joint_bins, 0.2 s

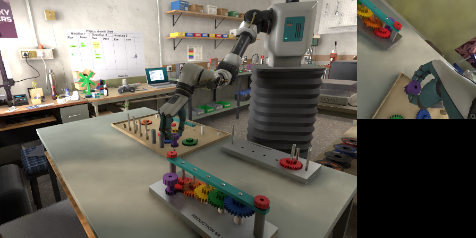R joints 35 23 60 2 -63 28, 590 -486 890, 0 0 -100, 81 -59 0, 29, tips 15 24 124, 24 67 125, 6 68 125, -10 42 57, -21 41 51. Torso joints 405. Base. Camera 1259 -332 1160, -93 -19 -30, -20 98 -3

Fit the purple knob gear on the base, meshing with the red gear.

129 130 139 131 116 126 37 128 128 128 128 128 128 128 128 128 128 128 128 128 129 127 128 128 128 128
